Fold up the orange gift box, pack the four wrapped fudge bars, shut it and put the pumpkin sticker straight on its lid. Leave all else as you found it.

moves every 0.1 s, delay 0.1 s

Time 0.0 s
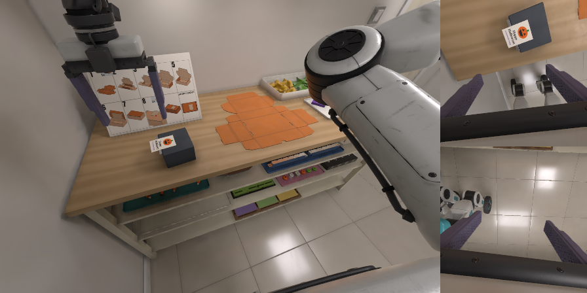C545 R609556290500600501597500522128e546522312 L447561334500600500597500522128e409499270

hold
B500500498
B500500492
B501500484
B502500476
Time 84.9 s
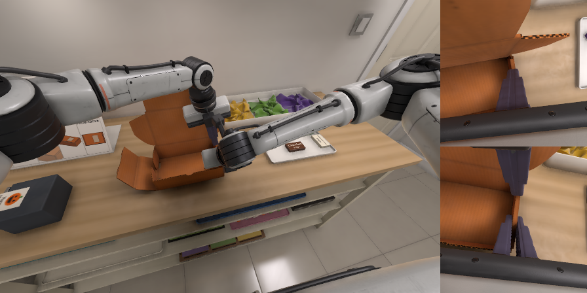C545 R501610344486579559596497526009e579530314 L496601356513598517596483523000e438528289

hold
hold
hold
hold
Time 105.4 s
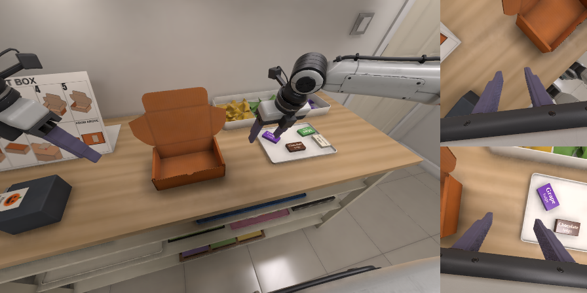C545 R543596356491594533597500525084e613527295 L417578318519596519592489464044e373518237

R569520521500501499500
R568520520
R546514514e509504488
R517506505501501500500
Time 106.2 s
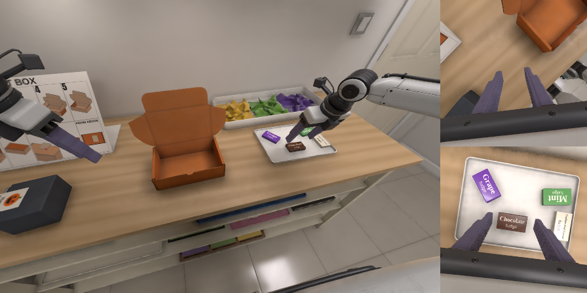C545 R578606367492594534597500523084e625533282 L417578318518597519593490464044e373518237

L501500499
R499498498 L501499498
L501499498
R500499499
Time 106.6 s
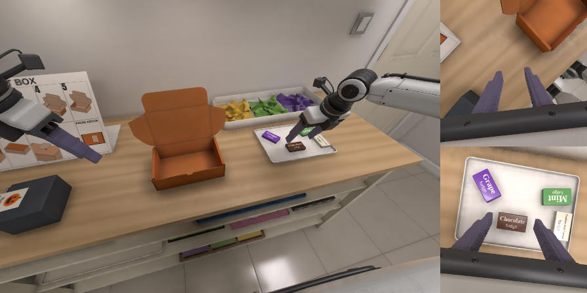C545 R578606366492594534597500523084e625533282 L417578318518597519593490464044e373518237

hold
L500500500
hold
R500507499
R501522497500501500500
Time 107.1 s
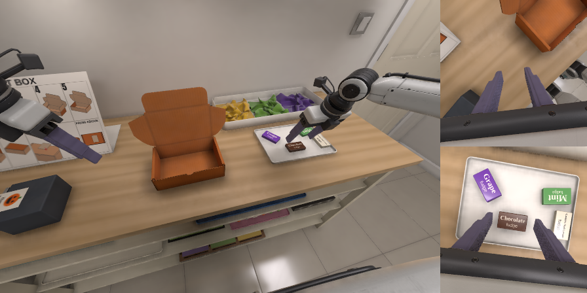C545 R578606366492594534597500523084e625533282 L417578318518597519593490464044e373518237

R501530496 L500500500
R500524498
R499514499500500500500
R500506499
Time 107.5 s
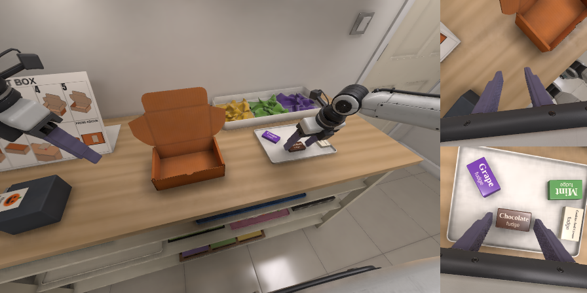C545 R578616365492594534597500523084e625535282 L417578318518597519593490464044e373518237

hold
hold
R500500500500500500460
R500500501500500500460
R500499501500500500460
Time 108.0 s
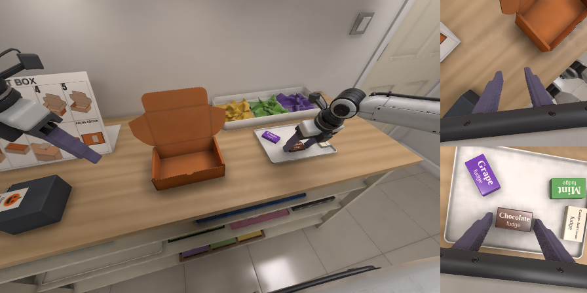C545 R578617365492594534597500522084e625536282 L417578318518597519593490464044e373518237

hold
R500500500500500500460
R500500500500500500490
R500500500500500500490
R500500500500500500490
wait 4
R500487500
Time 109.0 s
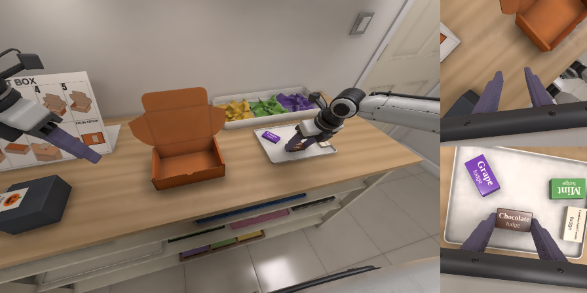C545 R578617365492594534597500522069e625536283 L417578318518597519593490464044e373518237

R500475500
R500471500
R500474500
R499484501
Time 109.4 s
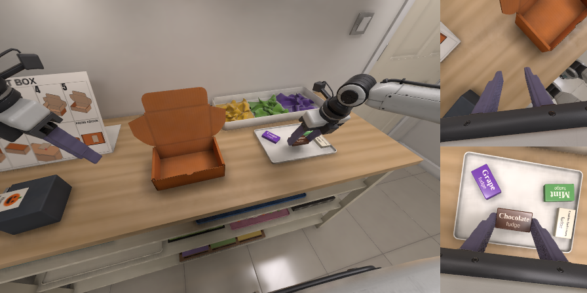C545 R578607365492594534597500522069e626534281 L417578318518597519593490464044e373518237

hold
hold
hold
R471492492e493492509
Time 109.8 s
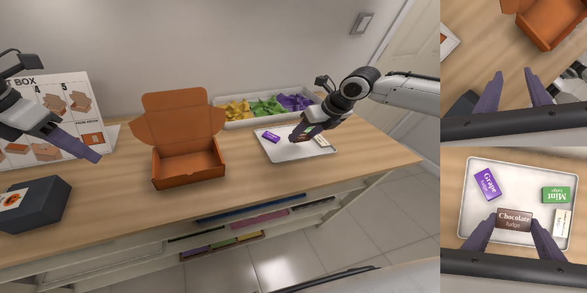C545 R578604365492594534597500522069e626533281 L417578318518597519593490464044e373518237

R442483484500499500500e485486519
R433480482500498499500
R435482483
R437485485499498501500
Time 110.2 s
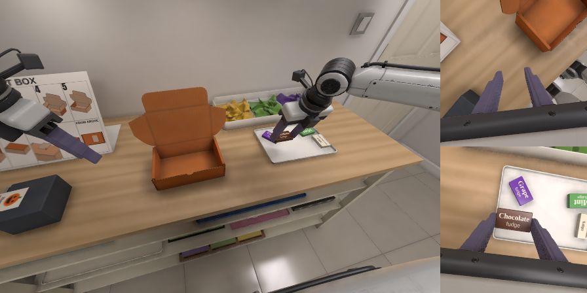C545 R555598359493594534597499524069e620529289 L417578318518597519593490464044e373518237

R438488486
R439492485500498500500e463488527
R441495484e460488525
R443498485e459491522
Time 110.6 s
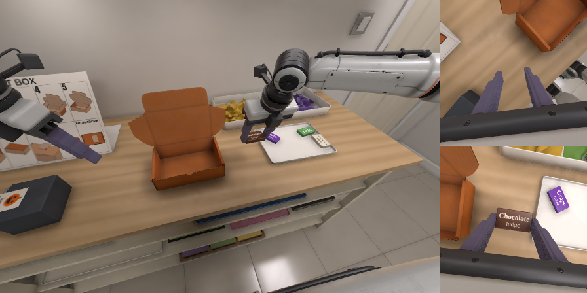C545 R527593352492594533597499526069e604524301 L417578318518597519593490464044e373518237

R444500488e455494520
R443500490500499501500e453495517
R443501491
R445501493
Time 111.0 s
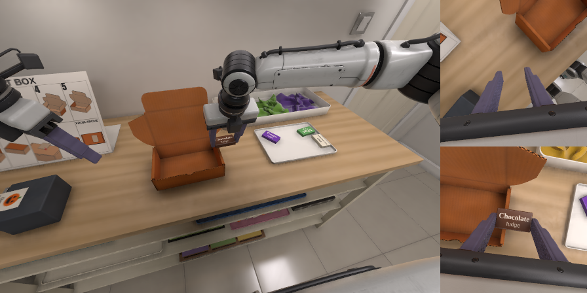C545 R502593347492594533596499527069e583521311 L417578318518597519593490464044e373518237

R446502495
R446502497e448501503
R445503498e448502499
R446505498e448507496
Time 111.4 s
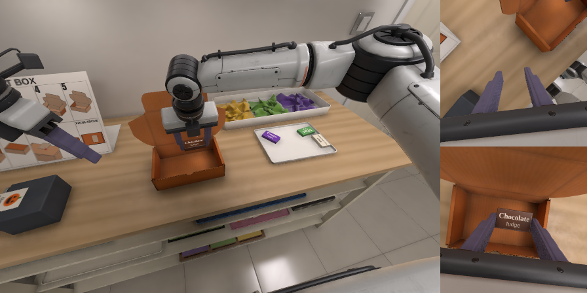C545 R477594344492594533596499527069e559521314 L417578318518597519593490464044e373518237

R451511499e453510493
R471526500
R491541501
R500542501
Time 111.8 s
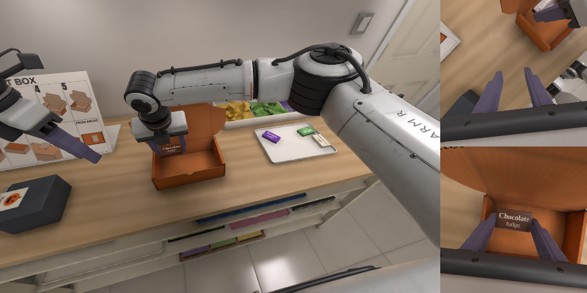C545 R461602344492594533596499527069e540526312 L417578318518597519593490464044e373518237

R501533500
R500523500
R499515500500500500514
R500507501500500500508
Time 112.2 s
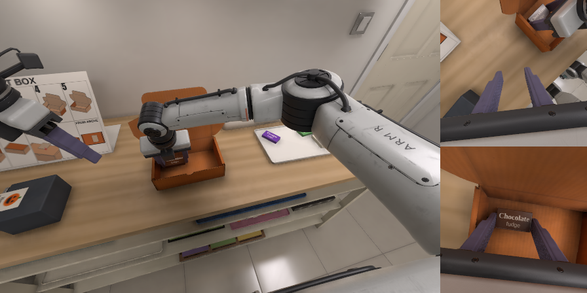C545 R460616344491594533596500527069e538535312 L417578318518597519593490464044e373518237

hold
R500500500
hold
hold
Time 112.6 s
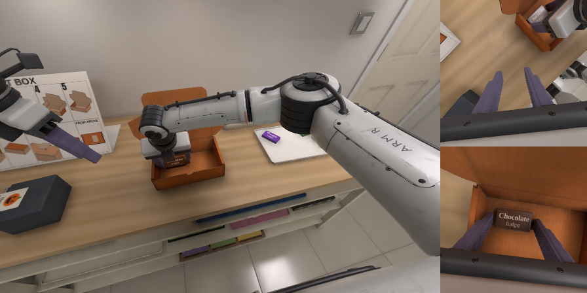C545 R460617344491594533596500527077e538536312 L417578318518597519593490464044e373518237

hold
hold
R501483500e502486500
R501465499
R500452499
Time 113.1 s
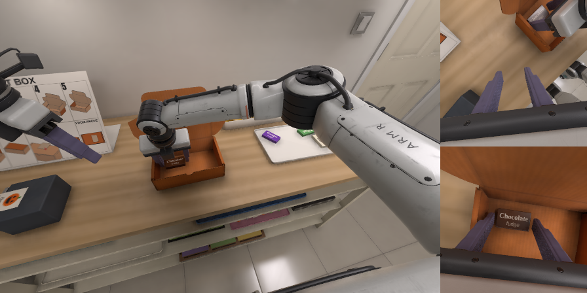C545 R460612344491594533596500527077e538533312 L417578317518597519593490464044e373518237

R505449499500500500507
R533464498500501500500e535477505
R563484497500502500500e561482507
R575496499499503500500
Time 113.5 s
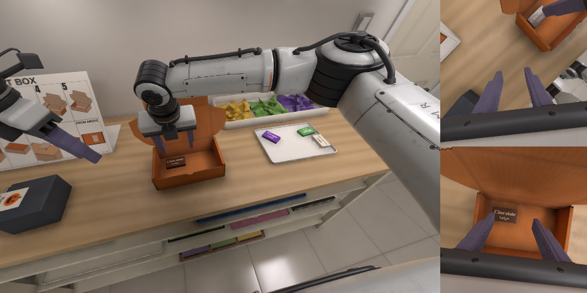C545 R471594343491594534597500526082e547523313 L417578318518597519593490464044e373518237

R573499502499503499500
R570499507499503499500
R569500511499503499500e563499486
R568500514
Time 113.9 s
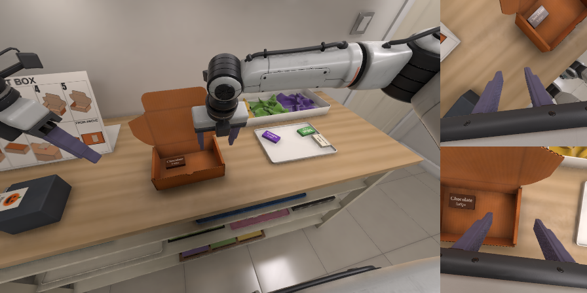C545 R502593345492594534598500522084e577521312 L417578318518597519593490464044e373518237

R566501517499505499500
R562505522500518499500
R558509528500532499500e517503491
R554514536500538499500e503504499
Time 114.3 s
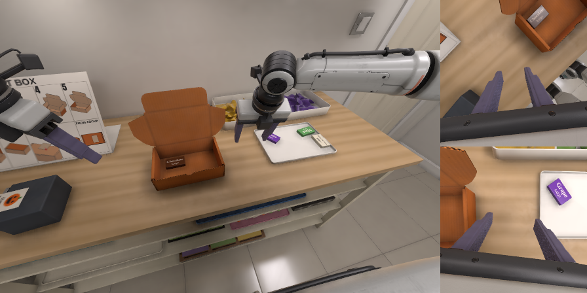C545 R530594354499594535600500503084e599523304 L417578318518597519593490464044e373518237

R550518543500539499500e492507506
R546523549500539499500
R541524550500537499500
R526517532501523500500
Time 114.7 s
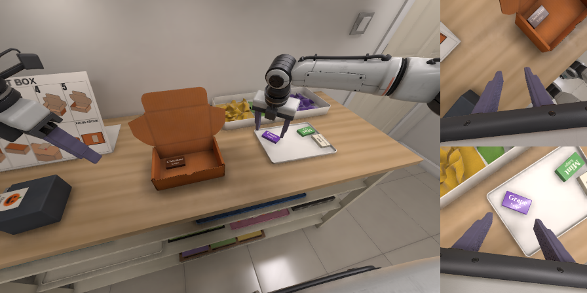C545 R552603373519594528584499446084e597526306 L417578318518597519593490464044e373518237

R508506511502508500500
R500499502
hold
R499502501
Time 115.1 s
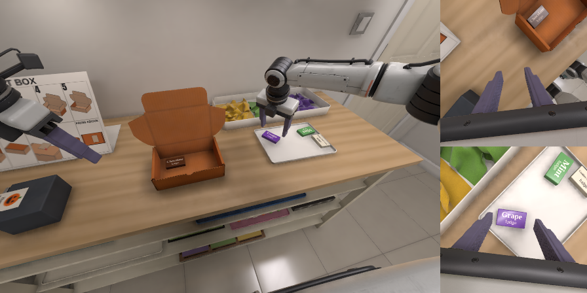C545 R557605379523594526575500434084e593529309 L417578318518597519593490464044e373518237

R500514501
R500527500500501500500
R500527500
R500519501e495505503
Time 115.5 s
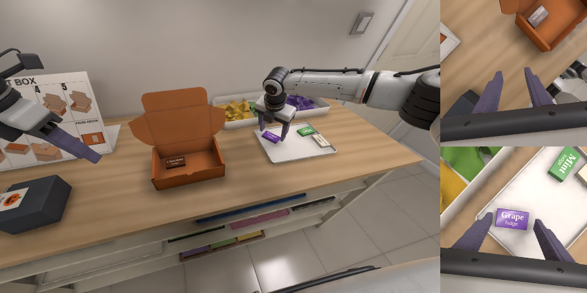C545 R557613379523594526575500434084e592532309 L417578318518597519593490464044e373518237

R500509501
hold
hold
R500500500500500500460
R500500500500500500460
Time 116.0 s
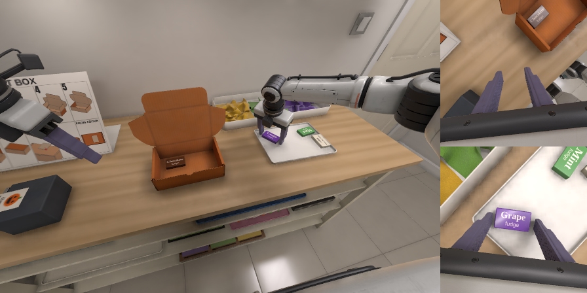C545 R557617379523594526575500434084e591534310 L417578318518597519593490464044e373518237

R500500500500500500460
hold
hold
R500500500500500500460
R500500500500500500490
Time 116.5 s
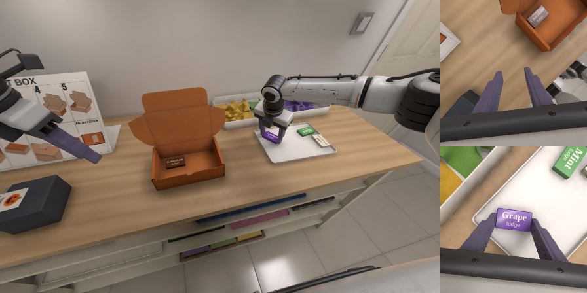C545 R557617379523594526575500434069e591534310 L417578318518597519593490464044e373518237

R500500500500500500490
R500500500500500500490
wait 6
R500488500
R501475500
R500470499
R499474499
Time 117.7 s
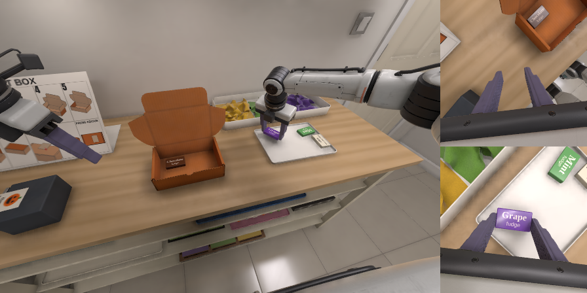C545 R557610379523594526575500434069e592532309 L417578318518597519593490464044e373518237

R499484500
R500495500
hold
hold
R480489477500484500500
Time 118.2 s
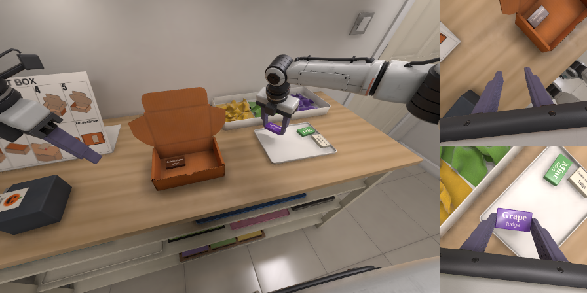C545 R557604379523594526575500434069e593529309 L417578318518597519593490464044e373518237

R460478454500468500500e522485487
R452476448500462499500e516484489
R449481453498460499500e507489494
R446488462498460500500e497493500
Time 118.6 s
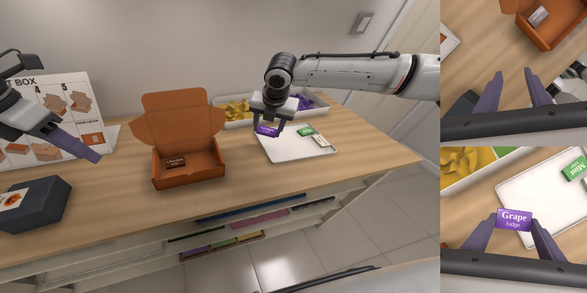C545 R543597364512593534595500468069e599524305 L417578318518597519593490464044e373518237

R443493471499463500500e488496506
R442496478499474500500e473497513
R443500485499488501500e462496516
R443503491500495501500
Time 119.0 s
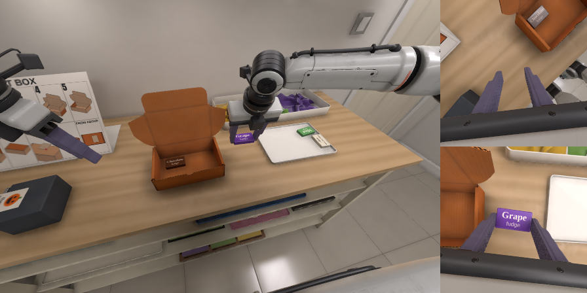C545 R518593350494594534598499519069e593522307 L417578318518597519593490464044e373518237

R443505495500497501500
R443506502500497500500
R444508509501497500500e448505507
R462522508501498501500e465511504
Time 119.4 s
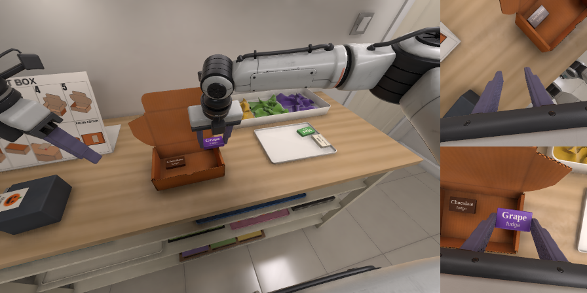C545 R492595348493594533597499525069e570522314 L417578318518597519593490464044e373518237

R486538505e487519503
R499541502
R502534500
R501524499
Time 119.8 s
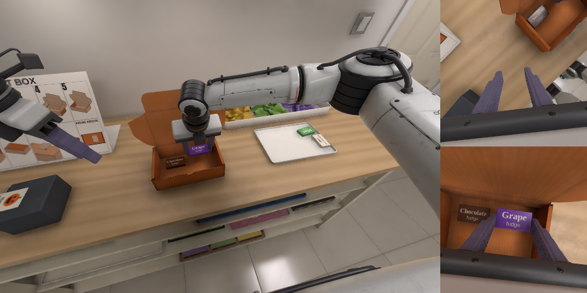C545 R482608350491594533596499527069e560529315 L417578318518597519593490464044e373518237

R501517499500500500514
R501510500500500500508
hold
hold
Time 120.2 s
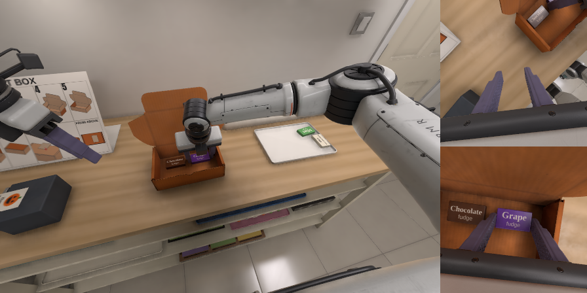C545 R483617350491594533596500527081e560534315 L417578318518597519593490464044e373518237

R500500500
hold
hold
hold
R500485501
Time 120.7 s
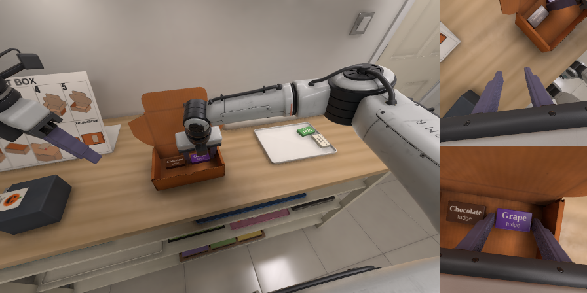C545 R483617350491594533596500527077e560534315 L417578318518597519593490464044e373518237

R500467501e502482499
R500452501e503474498
R504446500500500500505e508471496
R527461498500502500500
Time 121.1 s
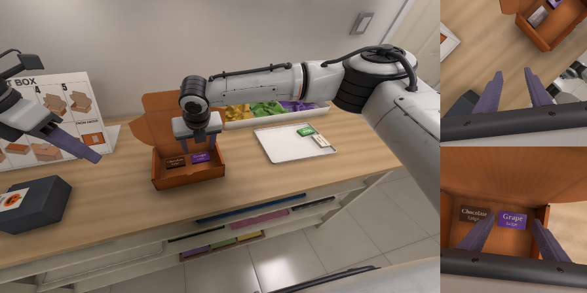C545 R483601350491594534596500527077e561528315 L417578318518597519593490464044e373518237

R552483496500505500500
R564494497500506500500
R567499498499506500497e557498485
R565501503499508499500
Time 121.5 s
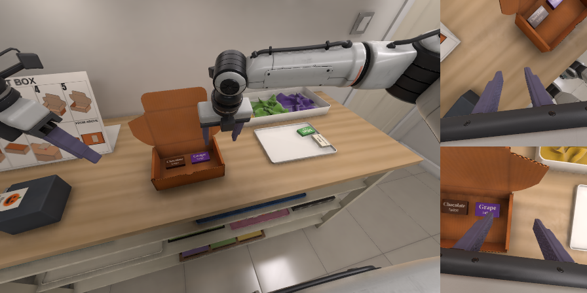C545 R505592349493593535598500520082e579521312 L417578318518597519593490464044e373518237

R562502509499511499500
R562504513499519499500
R561504514500527499500e526502485
R561504516500531499500e520500487
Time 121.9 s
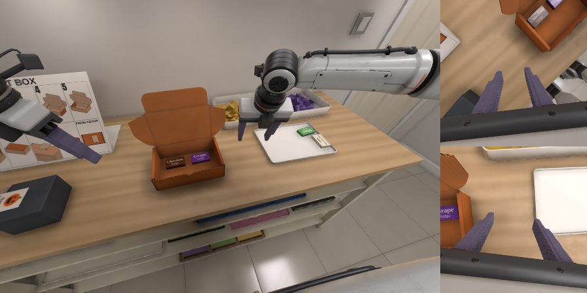C545 R533593353501594535600500497079e600523304 L417578318518597519593490464044e373518237

R560504518500532500500
R562506517500532500500
R564508516500531499500
R564509516500531499500e511505492
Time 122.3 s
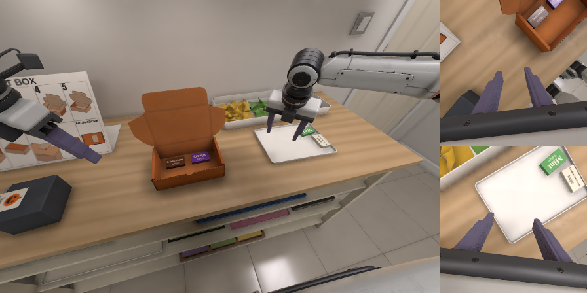C545 R561595361517594530587500450079e609525298 L417578318518597519593490464044e373518237

R563510517500531499500e506502495
R562510517500531499500
R562511516501531499500
R561514515501531499500
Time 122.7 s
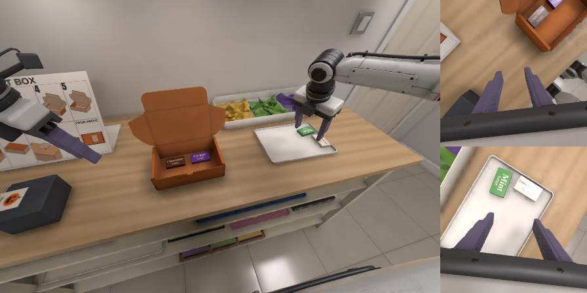C545 R589600368529594518553499415079e612527296 L417578317518597519593490464044e373518237

R556515513501529499500
R534509508501517500500
hold
R500499501500500499500
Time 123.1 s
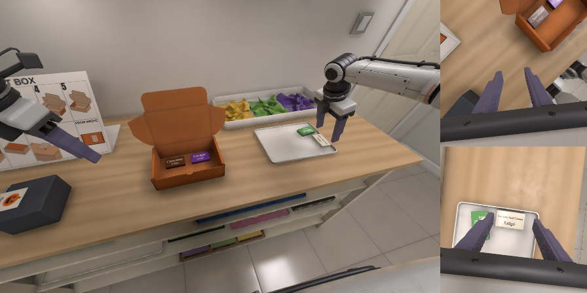C545 R608605372533594507522500402079e610531298 L417578317518597519593490464044e373518237

hold
hold
R499517500e499502500
R499531499501500500500
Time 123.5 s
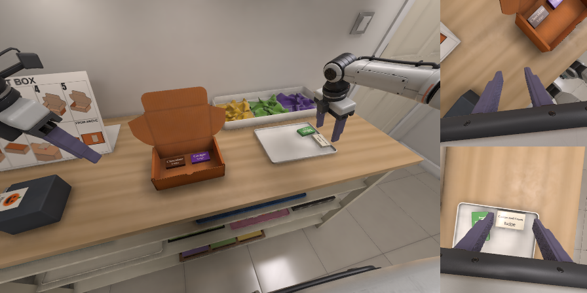C545 R608605372534594507522500402079e610531298 L417578318518597519593490464044e373518237

R500528500
R500518501
R500511500
R500510499498500500460
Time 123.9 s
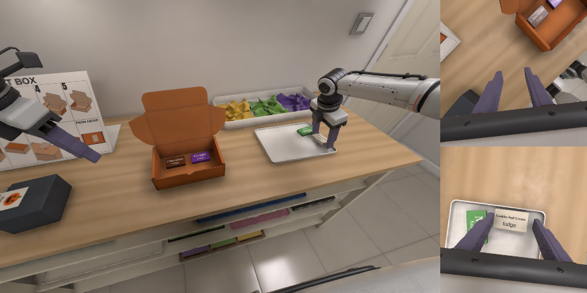C545 R608614373535593510522502402080e610534299 L417577318518596519593490464044e373518238

R501510497497500500460
R501509495497500500460
R500501499499500500460
R499498500499500500460
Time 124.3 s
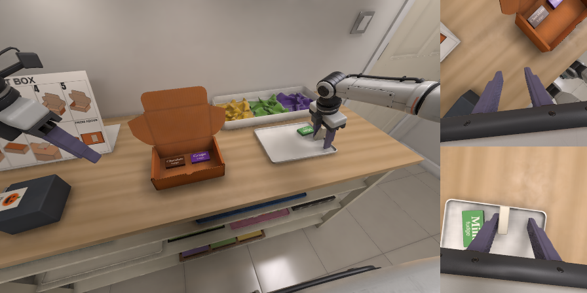C545 R608616372534594508521501402046e609534299 L417578317518597519593490464044e373518237

R499499501499500500461
hold
hold
hold
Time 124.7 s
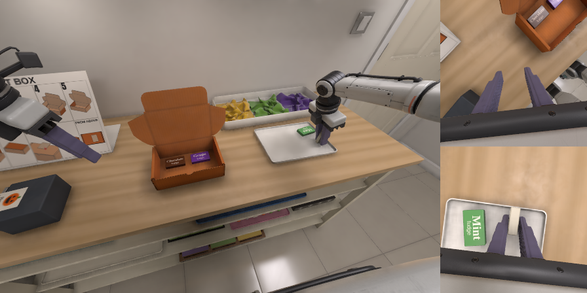C545 R607616372534594507521500402014e609534300 L417578318518597519593490464044e373518237

hold
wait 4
R501499499
hold
hold
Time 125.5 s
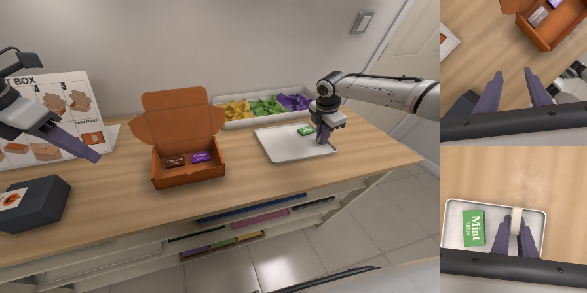C545 R608616372535594507521500402014e609534299 L417578318518597519593490464044e373518237

hold
R500483501
R499467501500499500500
R497467500501494501500
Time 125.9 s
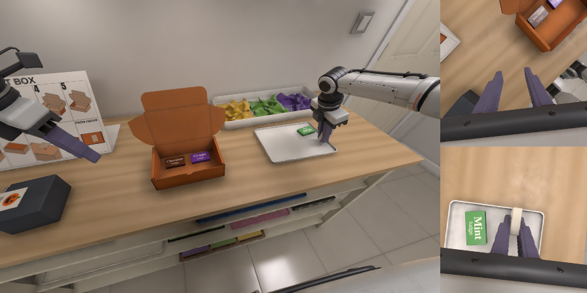C545 R608611372534594508522500402014e609533299 L417578317518597519593490464044e373518237

R495476499501488501500
R485482496500480502500e514490486
R471485492500472502500e516491483
R455487489501468503500e514495485
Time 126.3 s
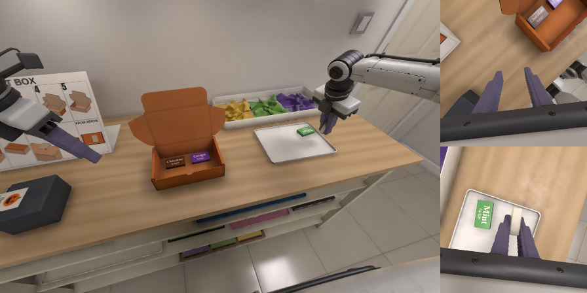C545 R602601371529594517545502411014e614529294 L417578318518597519593490464044e373518237

R442489486501467503500e508497491
R431490483501467503500e502495497
R423491480501468504500
R418492478500468504500
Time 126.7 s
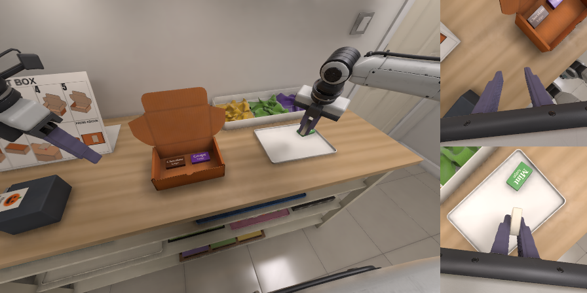C545 R576596365513594530583506444014e618527290 L417578318518597519593490464044e373518237

R416495477500467503500
R417497478501467503500e478494519
R420498479501468504500e476493519
R424498480501474505500e471497521
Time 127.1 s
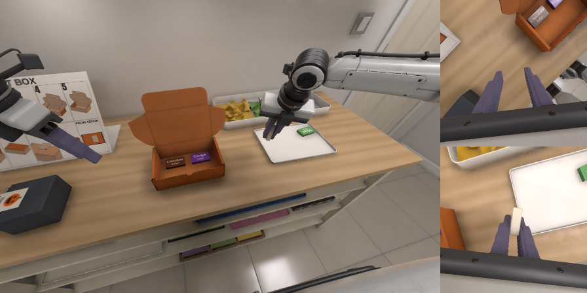C545 R539594355493594533599510491014e611525297 L417578318518597519593490464044e373518237

R427499481500480505500e467498522
R426500479500487506500e459498523
R424499477500493506500e454497522
R424498477499496506500e449498520
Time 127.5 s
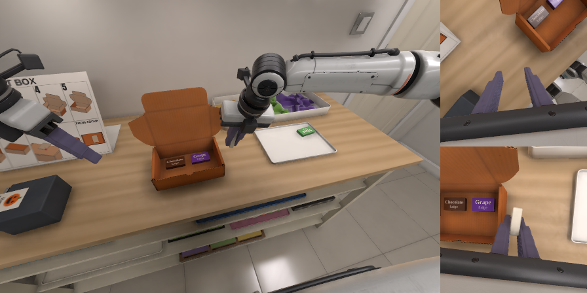C545 R506593345478593530597517518014e596524306 L417578318518597519593490464044e373518237

R426499477499497506500e448500516
R432502478500497506500e449505512
R439503481500496506500e456505507
R451504486499496506500
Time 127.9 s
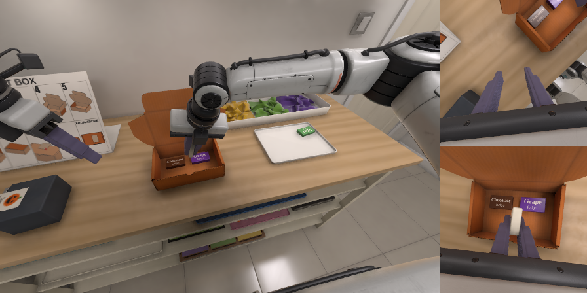C545 R475594335469591528594525523014e572524314 L417578318518597519593490464044e373518237

R463508490499497505500
R474523494
R483540497
R490542498501500501500e487520501
